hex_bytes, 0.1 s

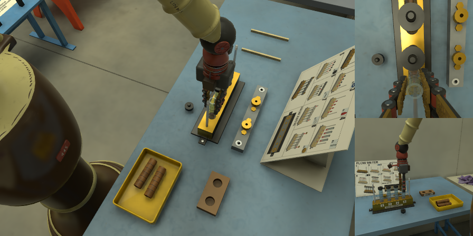R 62 722 482, 0 100 0, 90 0 -44, 23. Camera 1668, -6 86 52, 100 7 0

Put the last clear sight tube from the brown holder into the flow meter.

7FD8087FF800800800AB7
